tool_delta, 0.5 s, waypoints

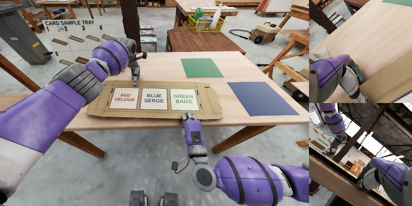R 134 418 238, 0 57 82, -1 -82 57, 0, tips 14 42 124, 20 54 125, 3 55 126, -12 53 122. L -111 427 514, -2 93 -37, -2 -37 -93, 44, tips 14 16 121, 20 -41 116, 5 -44 116, -11 -45 114. Base. Camera 1273, 0 78 62, 100 0 0

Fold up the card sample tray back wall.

R500497501501500500500t503532482i499485493m501491496r501494497 L502513504500500500501t500500500i500501499m499500500r500500500 B500500500
